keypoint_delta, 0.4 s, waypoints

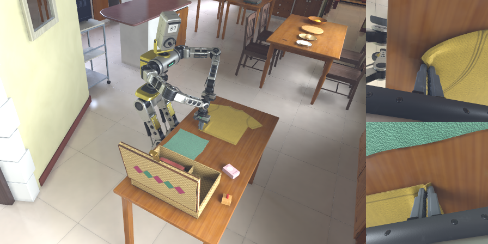R 233 1273 1640, 1 100 -1, -87 1 49, 5. L 304 1273 1942, 1 100 0, 87 -1 -49, 5. Base. Camera 1287, 5 60 80, 100 -8 0

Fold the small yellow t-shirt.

R499498499496500504504500500 L500499501496500502504500498
